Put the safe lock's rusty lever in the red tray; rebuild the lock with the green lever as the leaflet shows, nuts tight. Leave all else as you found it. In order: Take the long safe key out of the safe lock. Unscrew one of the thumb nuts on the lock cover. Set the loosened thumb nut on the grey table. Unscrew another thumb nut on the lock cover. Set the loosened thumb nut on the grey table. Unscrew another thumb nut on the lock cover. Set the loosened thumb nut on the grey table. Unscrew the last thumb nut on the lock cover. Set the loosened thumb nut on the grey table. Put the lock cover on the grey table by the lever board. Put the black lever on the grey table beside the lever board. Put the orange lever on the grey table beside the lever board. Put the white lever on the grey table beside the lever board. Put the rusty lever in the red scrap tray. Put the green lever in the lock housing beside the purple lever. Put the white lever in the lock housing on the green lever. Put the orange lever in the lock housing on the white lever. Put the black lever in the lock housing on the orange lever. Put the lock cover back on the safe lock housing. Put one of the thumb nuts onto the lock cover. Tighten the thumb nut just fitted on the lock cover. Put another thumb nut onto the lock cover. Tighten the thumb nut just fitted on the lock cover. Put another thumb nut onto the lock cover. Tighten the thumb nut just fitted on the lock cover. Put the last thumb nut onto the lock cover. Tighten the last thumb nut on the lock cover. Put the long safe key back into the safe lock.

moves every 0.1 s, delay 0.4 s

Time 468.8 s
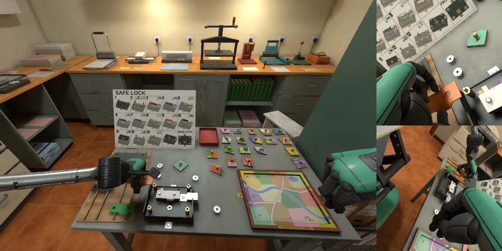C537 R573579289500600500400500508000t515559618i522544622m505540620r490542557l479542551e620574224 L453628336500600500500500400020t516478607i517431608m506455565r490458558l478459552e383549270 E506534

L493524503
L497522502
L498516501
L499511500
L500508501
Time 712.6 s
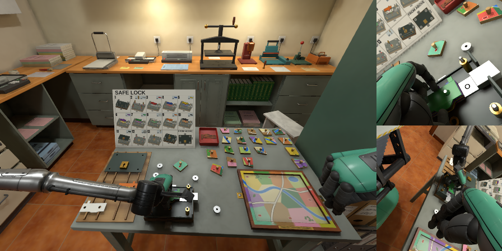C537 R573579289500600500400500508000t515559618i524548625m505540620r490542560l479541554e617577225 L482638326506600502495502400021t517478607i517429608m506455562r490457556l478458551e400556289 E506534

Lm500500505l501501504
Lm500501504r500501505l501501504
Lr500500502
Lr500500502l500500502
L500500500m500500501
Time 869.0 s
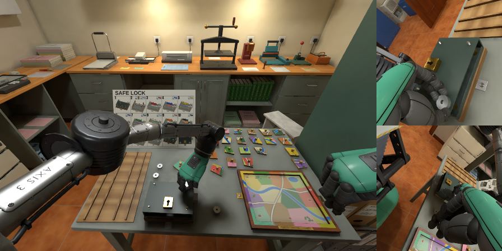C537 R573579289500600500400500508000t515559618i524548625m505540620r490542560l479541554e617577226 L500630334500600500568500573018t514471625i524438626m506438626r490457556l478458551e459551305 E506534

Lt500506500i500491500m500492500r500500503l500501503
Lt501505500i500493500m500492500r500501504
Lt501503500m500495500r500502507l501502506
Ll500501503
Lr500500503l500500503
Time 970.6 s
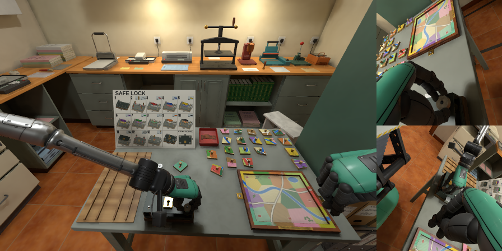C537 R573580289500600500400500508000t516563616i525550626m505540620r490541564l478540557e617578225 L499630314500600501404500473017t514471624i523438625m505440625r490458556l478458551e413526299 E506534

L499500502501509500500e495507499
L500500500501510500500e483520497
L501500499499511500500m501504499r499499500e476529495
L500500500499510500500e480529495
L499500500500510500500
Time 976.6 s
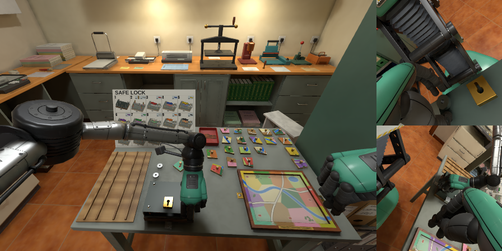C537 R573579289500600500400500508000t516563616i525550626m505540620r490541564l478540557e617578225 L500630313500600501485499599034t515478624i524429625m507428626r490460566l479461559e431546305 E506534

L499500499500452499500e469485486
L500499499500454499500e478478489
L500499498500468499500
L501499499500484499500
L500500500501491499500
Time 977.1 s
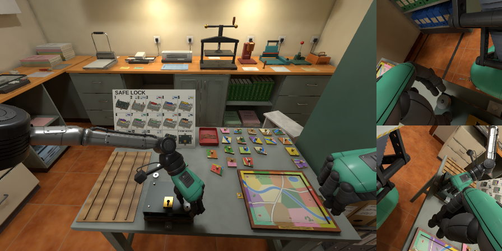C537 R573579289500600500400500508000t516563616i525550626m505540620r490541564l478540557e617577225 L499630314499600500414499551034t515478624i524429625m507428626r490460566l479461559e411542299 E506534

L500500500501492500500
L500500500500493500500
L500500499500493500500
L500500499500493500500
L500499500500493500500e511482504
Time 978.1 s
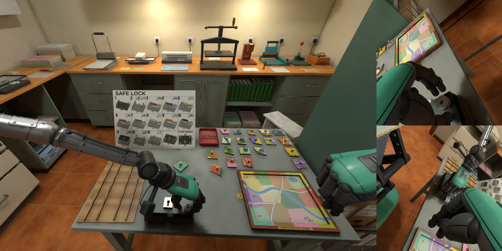C537 R573580289500600500400500508000t516563616i525550626m505540620r490541564l478540557e617578226 L499630314500600500400500496034t515478624i524429625m507428626r490460566l479461559e414527299 E506534

L501500499500482500500e462540489
L501500501501473500500e454559483
L497500504501467500500e465556482
L498498504501460500500e482545486
L500500501501454500500e497540494
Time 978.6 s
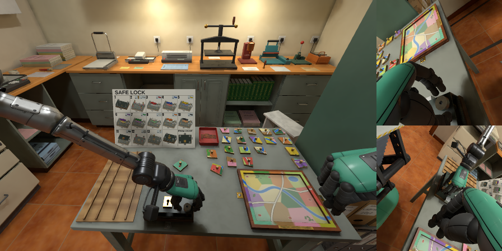C537 R573579289500600500400500508000t516563616i525550626m505540620r490541564l478540557e617578226 L499630313499600499402499482034t515478624i524429625m507428626r490460566l479461559e412527298 E506534

L501499501501451500500e511533502
L501501500501451500500e522530508
L500500500501451500500e531528511
L500500499500452500500e537527512
L500501499500452501500e541523513
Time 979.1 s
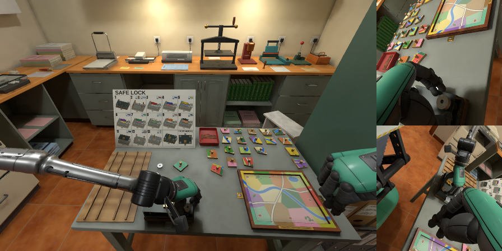C537 R573579289500600500400500508000t516563616i525550626m505540620r490541564l478540557e617578226 L499629314500600500437500423034t515478624i524429625m507428626r490460566l479461559e405551294 E506534

L501500499499451501500e543522510
L501500499499451501500e541524504
L501501498499454501500t500499500i500501500m500502499e538520502
L500501498499464501500t500496500m499503499r500500499e530509503
L500500498499475501500t500499500m500502500r501500500e521500504
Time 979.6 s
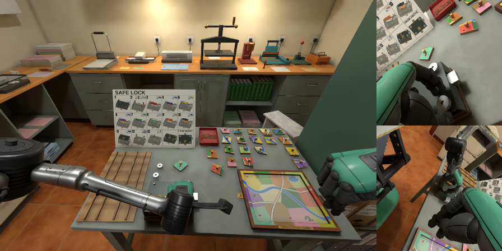C537 R573579289500600500400500508000t516563616i525550626m505540620r490541564l478540557e617578226 L499629314501600500520500402034t515478624i524429625m507428626r490460566l479461559e423563299 E506534

L500499499500487501500t500497500i500501500m500501500r500500499e512497503
Lt500501500m500499500r500500501
hold
Lt500499500i500502500m500502500
L500500500t500496500i500504500m500504500
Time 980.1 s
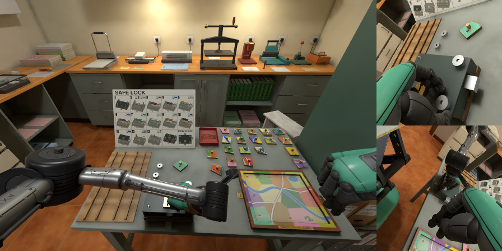C537 R573579289500600500400500508000t516563616i525550626m505540620r490541564l478540557e617578226 L499629313501600500575499434030t515475624i524430625m506431625r490460566l479461559e435568300 E506534

Li500504500
Lt500496500i500504500m500504500
Lt500497500i500504500m500504500
Lt500501500i500504500m500504500
Li500504500m500504500
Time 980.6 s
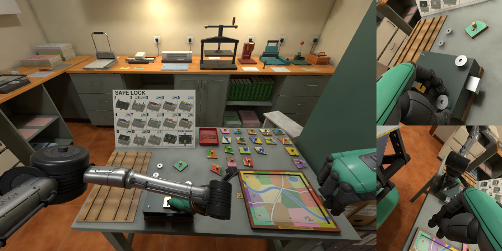C537 R573579289500600500400500508000t516563616i525550626m505540620r490541564l478540557e617578226 L499629313500600500576500435024t515473624i524434625m506433625r490460566l479461559e435568300 E506534

Lt500497500i499501500m500501500r500500499
Lt500492499i499502499m500502499r500500498l500500499
Lt501488497i499504498m500504498r500500497l501500497
Lr500500497
Lt501489497i499507498m500506498r500500497l501499497
Lr500500497
Lr500500497l500500498
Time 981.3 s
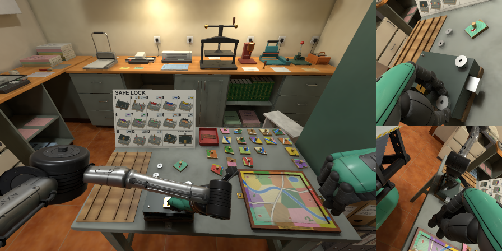C537 R573579289500600500400500508000t516563616i525550626m505540620r490541564l478540557e617578226 L499629313500600500576500435019t515471624i523438625m506437625r490460565l479461559e435568300 E506534

Lr500500497l500500498
hold
L500500500500502500500t500489497i499506499r500499497l500499498
L500500500500509500500
L500500500500518500500
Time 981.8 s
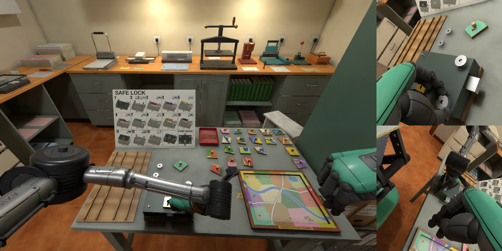C537 R573579289500600500400500508000t516563616i525550626m505540620r490541564l478540557e617578226 L499630313500600500576500435017t515470624i524438625m507438625r490460560l479460554e435568300 E506534

L500500500500527500500r500499499l500499499
L500500500500534500500e478480503
L500500500500537500500e475477502
L499500500500537500500r499499499l500500499e472478499
L499500500500537500500e471480496
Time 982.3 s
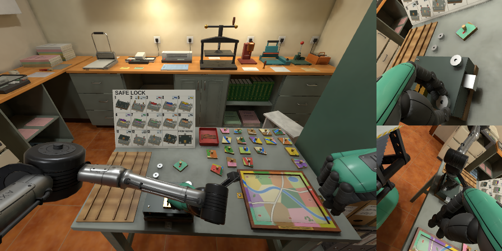C537 R573579289500600500400500508000t516563616i525550626m505540620r490541564l478540557e617578226 L499630313500600500558500419017t515470624i523438626m507438625r490459557l479459552e431565301 E506534

L500500500500537500500e471480494
L500500500500537500500e471480492
L499500500499537500500e472481490
L499500500499536500500e474481490
L500500500500536499500e479480490
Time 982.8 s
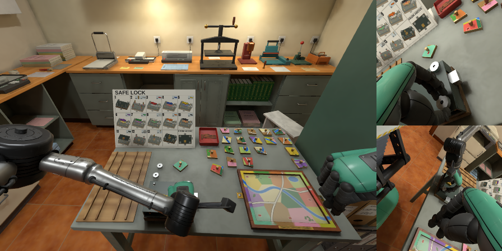C537 R573579289500600500400500508000t516563616i525550626m505540620r490541564l478540557e617578226 L499629313500600500494500400017t515471624i523439626m507438625r490458556l478458551e418553300 E506534

L500500500500537499500
L500500500500537500500
L500501500499537500500e499476501
L500500500499534500500e504476503
L500500501500524500500
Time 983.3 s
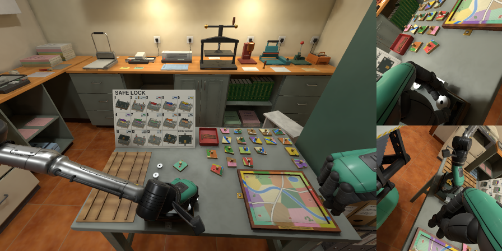C537 R573580289500600500400500508000t516563616i525550626m505540620r490541564l478540557e617578225 L499630314500600500433500426017t515471624i523439626m507438625r490458556l478458551e406543296 E506534

L500500500500516500500
L500500500500512500500
L501500500499511500500
L500500500499511500500e524475507
L500500500500511500500e521480505
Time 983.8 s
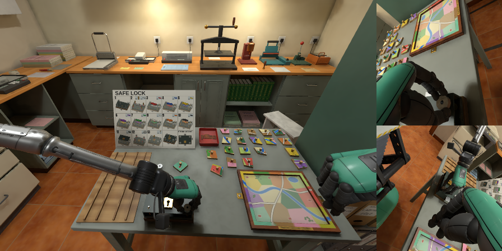C537 R573580289500600500400500508000t516563616i525550626m505540620r490541564l478540557e617578226 L499630314500600501405500469017t515471624i523439626m507438625r490458556l478458551e409531297 E506534

Re500501502 L500500502501510501500e511492503
L500500501501510501500e494509499
Re502498500 L501500500500510500500e486518498
L501500500499510499500e481525496
L500500500499510500500
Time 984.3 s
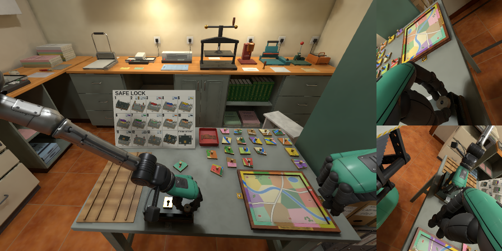C537 R573579289500600500400500508000t516563616i525550626m505540620r490541564l478540557e617578226 L499630314499600501401500488017t515471624i523439626m507438625r490458556l478458551e418521300 E506534

L500500500500510500500
L500500500500510500500
L500500500500513500500t499487497i500505498m499503499r500499500
L500500500500522500500
L500500500500532500500e506523503
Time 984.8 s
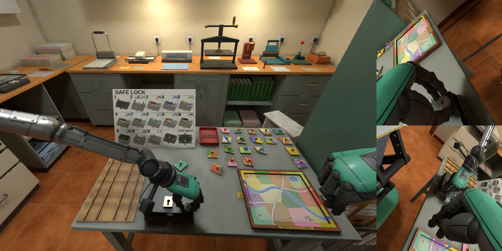C537 R573579289500600500400500508000t516563616i525550626m505540620r490541564l478540557e618577225 L499629314500600501400500506018t516471624i523439626m507439625r490458556l478458551e411531298 E506534

L500500500500536500500e515518507
L501499500500537500500e521514509
L501500500500537500500e525511511
L501500500500538500500e529508512
L501500500500538501500e532506511
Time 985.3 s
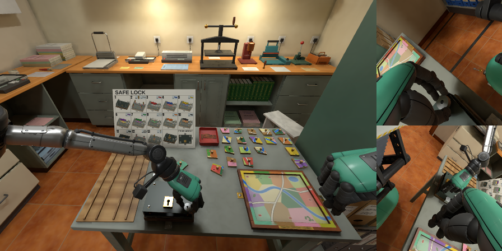C537 R573579289500600500400500508000t516563616i525550626m505540620r490541564l478540557e618577225 L499630314500600501412499548017t515470624i524438625m506438625r490457556l478458551e412542299 E506534

L501500500500537501500e534504510
L501500500500537501500e534502508
L501500499500538501500e534501507
L501500500500538501500e533500506
L501500500501537501500e531499504
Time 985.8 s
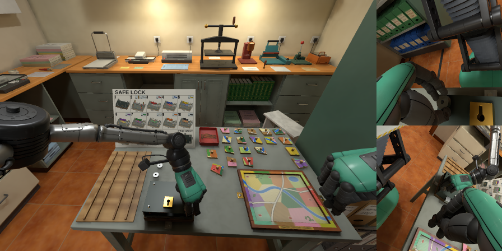C537 R573579289500600500400500508000t516563616i525550626m505540620r490541564l478540557e618577225 L500630314501600501462500592017t515470624i525438625m506438625r490457556l478458551e426546304 E506534

L501500500501537501500e528497502
L500499500501538501500t499489497e527495501
L500500499501538501500e524495501
L500500500501536501500e520494500
L500500500501529501500e515495500
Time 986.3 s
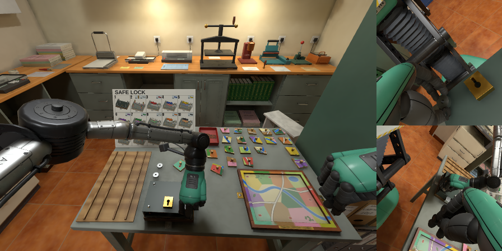C537 R573579289500600500400500508000t516563616i525550626m505540620r490541564l478540557e618577225 L500630313501600500528500596017t515469624i525437625m506438625r490457556l478458551e442546307 E506534

L500499500501521501500t499493498i499505499m500503499e510495500
L500499500501511501500t500498500i500501500m500501500
Lt500501500i500499500m500499500
Lt500501500i500499500m500499500
L499500500500500500500t500502500i500498500m500498500
